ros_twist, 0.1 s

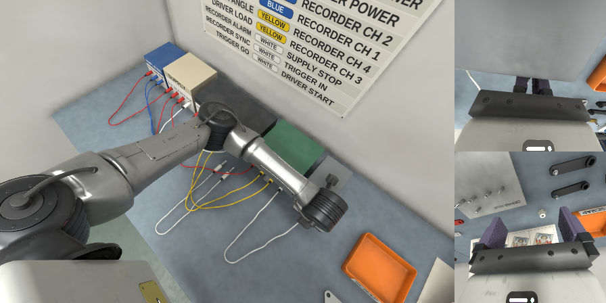R 355 -446 957, 0 0 -100, 0 100 0, 94. L 467 -13 879, 20 1 -98, 8 -100 0, 12. Base. Head 50 62. Camera 201 49 1511, 30 36 -88, 77 -64 0

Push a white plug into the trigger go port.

right_twist: {linear: {x: 0.000, y: 0.000, z: 0.000}, angular: {x: 0.00, y: 0.00, z: 0.00}}
right_gripper: {position: 0.094}
left_twist: {linear: {x: 0.026, y: 0.009, z: 0.001}, angular: {x: 0.00, y: 0.00, z: 0.00}}
left_gripper: {position: 0.000}
cmd_vel: {linear: {x: 0.000, y: 0.000}, angular: {z: 0.00}}
head: {pan: 0.00, tilt: 0.00}
